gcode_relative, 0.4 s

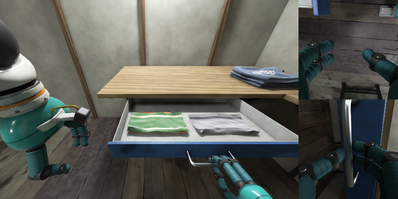R 357 -201 748, 93 3 -38, 38 0 93, 6, tips 0 -12 144, 12 12 145, -12 12 145. L 339 180 841, 9 -4 -99, -100 0 -9, 42, tips 0 30 146, 12 -29 147, -12 -29 147. Base. Head 0 30. Camera 199 0 1068, 87 0 -50, 0 -100 0

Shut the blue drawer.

T1 G91 G1 X6.5 Y0.0 Z0.7 A0.0 B0.0 C0.0 S0.0
